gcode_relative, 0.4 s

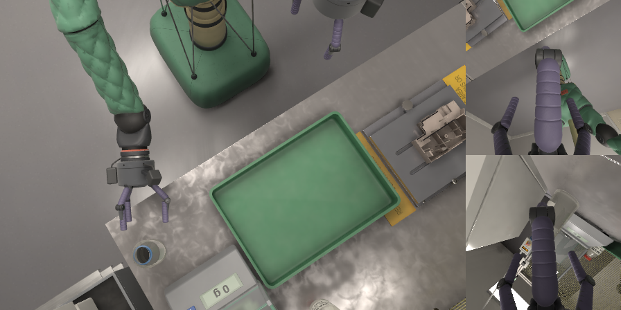R 691 -561 93, 85 -48 -21, 1 43 -90, 102. L 603 -67 365, 0 0 -100, 0 -100 0, 102. Camera 814 -393 1007, -16 10 -98, 54 84 0

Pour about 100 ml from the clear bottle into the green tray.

T1 G91 G1 X41.0 Y-23.8 Z-12.2 A0.0 B0.0 C0.0 S102.0
